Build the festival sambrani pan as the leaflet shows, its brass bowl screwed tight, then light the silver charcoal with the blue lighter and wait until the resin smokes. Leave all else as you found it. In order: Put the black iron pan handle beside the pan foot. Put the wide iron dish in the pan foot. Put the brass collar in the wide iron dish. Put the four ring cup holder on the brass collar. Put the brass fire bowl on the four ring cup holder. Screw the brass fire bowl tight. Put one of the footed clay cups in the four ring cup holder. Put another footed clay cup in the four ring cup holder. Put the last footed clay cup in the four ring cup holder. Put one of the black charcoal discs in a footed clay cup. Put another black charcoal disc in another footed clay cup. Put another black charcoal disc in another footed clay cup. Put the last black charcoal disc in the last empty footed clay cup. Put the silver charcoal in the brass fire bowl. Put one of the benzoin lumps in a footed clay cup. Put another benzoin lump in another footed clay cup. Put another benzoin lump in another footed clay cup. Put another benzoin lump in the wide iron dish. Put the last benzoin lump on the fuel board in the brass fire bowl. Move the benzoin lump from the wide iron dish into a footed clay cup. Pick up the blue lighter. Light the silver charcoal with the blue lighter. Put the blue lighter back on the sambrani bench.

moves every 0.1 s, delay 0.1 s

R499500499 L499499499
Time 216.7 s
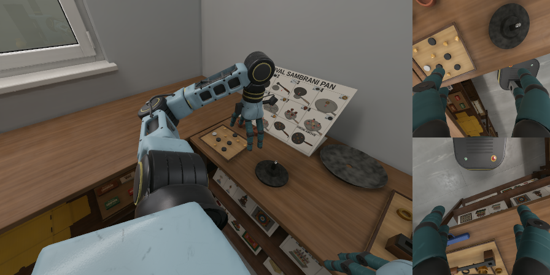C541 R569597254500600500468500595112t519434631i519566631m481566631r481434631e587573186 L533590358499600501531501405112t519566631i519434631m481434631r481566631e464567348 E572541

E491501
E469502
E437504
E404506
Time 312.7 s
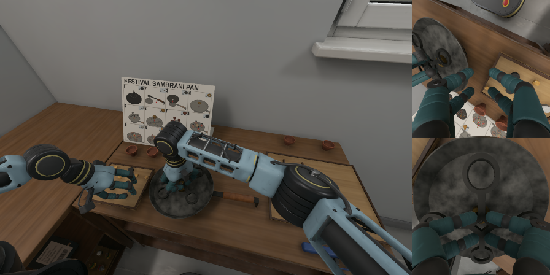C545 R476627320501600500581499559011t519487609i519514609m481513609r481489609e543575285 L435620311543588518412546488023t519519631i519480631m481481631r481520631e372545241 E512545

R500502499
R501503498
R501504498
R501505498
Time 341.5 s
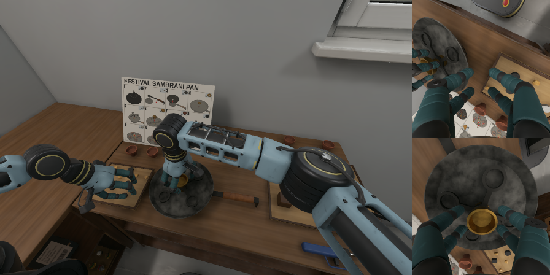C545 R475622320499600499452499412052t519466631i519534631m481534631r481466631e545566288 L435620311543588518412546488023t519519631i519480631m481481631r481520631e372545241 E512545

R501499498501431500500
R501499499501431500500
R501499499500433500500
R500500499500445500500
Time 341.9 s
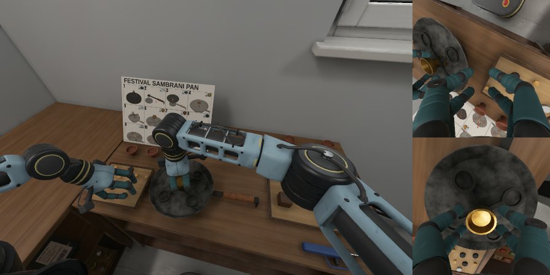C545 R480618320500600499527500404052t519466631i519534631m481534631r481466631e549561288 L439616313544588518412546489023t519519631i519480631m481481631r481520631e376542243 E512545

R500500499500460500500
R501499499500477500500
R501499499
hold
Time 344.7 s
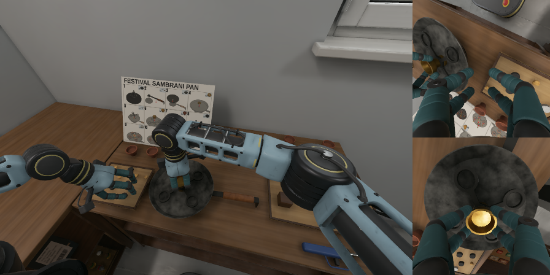C545 R479618320500600500513500401027t519479630i519522630m481523631r481477631e549561288 L439616312544588518412546489023t519519631i519480631m481481631r481520631e376542243 E512545

R501499499500570500500e498503499
R500499499500571500500e498502499
R500499499500570500500e498502499
R501499499500570500500e498504499
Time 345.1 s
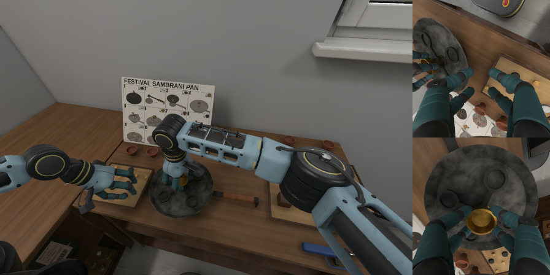C545 R479618321499600500438499421027t519479630i519522630m481523631r481477631e549562288 L439616313544588518412546489023t519519631i519480631m481481631r481520631e376542243 E512545

R501499499500570500500e498504499
R501499499500571500500e498504499
R501499500500571500500
R501499500500571500500
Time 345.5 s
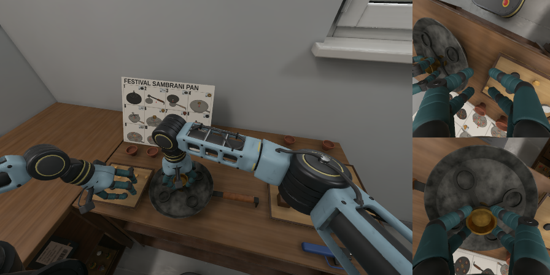C545 R474622321499600500401499488027t519479630i519522630m481523631r481477631e545567288 L435620311544588518412546488023t519519631i519480631m481481631r481520631e372545241 E512545

R501499500500570500500
R501499500500570500500
R502499500500570500500e498505499
R502499500500571500500e498504499
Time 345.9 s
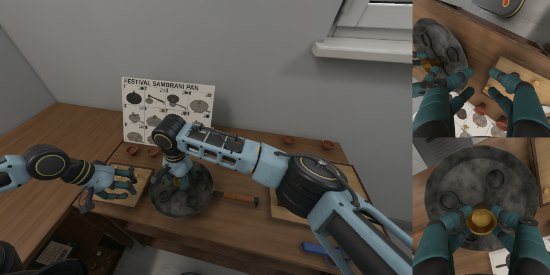C545 R475622321500600500422500563027t519479630i519522630m481523631r481477631e544569287 L435620311543588518412546488023t519519631i519480631m481481631r481520631e372545241 E512545

R502499500500571500500e498504499
R502499500500570500500
R502499500500570500500
R502499499501570500500
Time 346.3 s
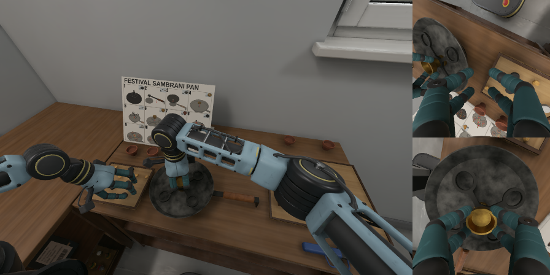C545 R480618322500600500502500600027t519479630i519522630m481523631r481477631e548568286 L439616313544588518412546489023t519519631i519480631m481481631r481520631e376542243 E512545

R502499499501571500500
R502499499500571500500e497507497
R502499499500570500500e496506497
R502499499500570500500e496506497
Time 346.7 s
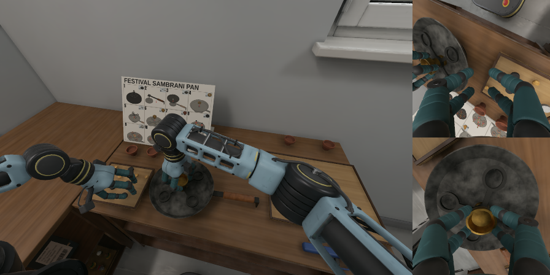C545 R480618322501600500574500568027t519479630i519522630m481523631r481477631e547571285 L439616313544588518412546489023t519519631i519480631m481481631r481520631e376541243 E512545

R502499499500570500500e496508497
R502499498500562500500
R502499498500548500500
R502499498500531499500
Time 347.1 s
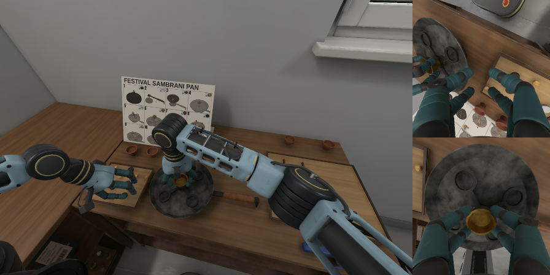C545 R480618321500600499600500509027t519479630i519522630m481523631r481477631e546573284 L439616313544588518412546489023t519519631i519480631m481481631r481520631e376542243 E512545

hold
R502499498500507500500
hold
hold
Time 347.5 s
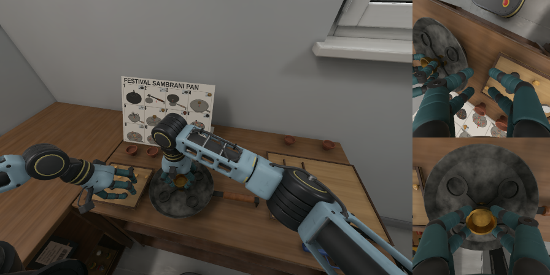C545 R480618321501600499599499489027t519479630i519522630m481523631r481477631e546574284 L439616312544588518412546489023t519519631i519480631m481481631r481520631e376542243 E512545

hold
R501499498500500500500
hold
hold
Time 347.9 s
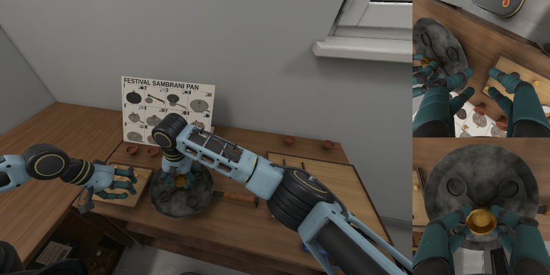C545 R480618321500600499599500488027t519479630i519522630m481523631r481477631e546574284 L439616312544588518412546489023t519519631i519480631m481481631r481520631e376542243 E512545

hold
Rt500512496i500482493m500481493r500520493
Rt500505499i500493498m500492498r500508498
Rt500499500i500501500m500501500r500499500
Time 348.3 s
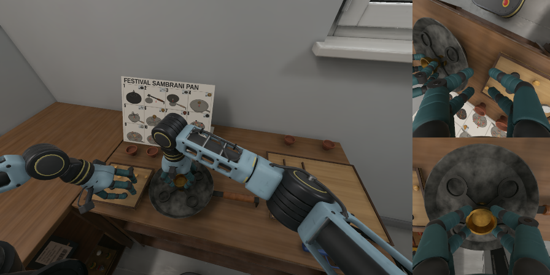C545 R480618321500600499599500488027t519478630i519522630m481523631r481477631e546574284 L439616312544588518412546489023t519519631i519480631m481481631r481520631e376542243 E512545

Rt500497500i500503500m500503500r500497500
Rt500495500i500505500m500505500r500496500
Rt499489500i500511500m500511500r500490500
Rt499489500i500511500m500508500r500490500
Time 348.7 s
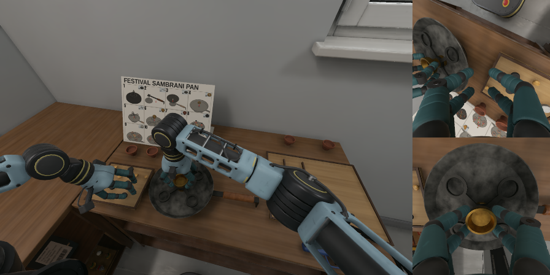C545 R480618321500600499599500488039t519472631i519528631m481529631r481472631e546574284 L439616312544588518412546489023t519519631i519480631m481481631r481520631e376542243 E512545

Rt499493500i500507500r500493500
Rt500498500r500498500
hold
R501499499500498500500
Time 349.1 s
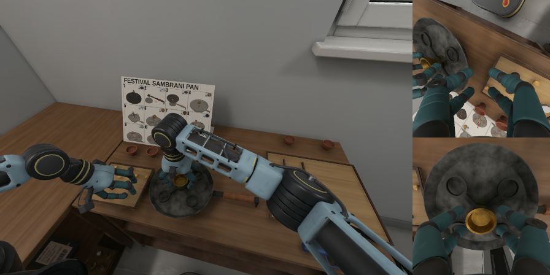C545 R480618321500600499599500488053t518465631i519534631m481534631r481466631e545574284 L439616313544588518412546489023t519519631i519480631m481481631r481520631e376542243 E512545

R501499499501489500500
R501499499501477500500
R501499499500461500500
R501499499500446500500
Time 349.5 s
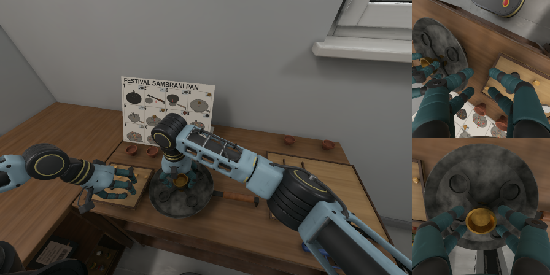C545 R480618321501600500600499504052t519465631i519534631m481534631r481466631e546574284 L439616313544588518412546489023t519519631i519480631m481481631r481520631e376542243 E512545

R501500499500436500500
R501499499500432500500e503489504
R501499499500431500500e503489504
R501499499500430500500e503489504
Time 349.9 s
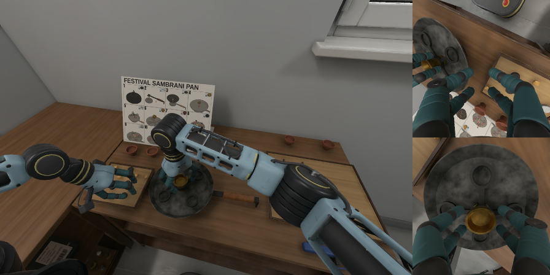C545 R480618322501600500574499568052t519466631i519534631m481534631r481466631e546571285 L439616313544588518412546489023t519519631i519480631m481481631r481520631e376542243 E512545

R501499499500430500500e502491503
R501499499500430500500e502491502
R501500499500430500500e501492502
R501500499500430500500e501492502
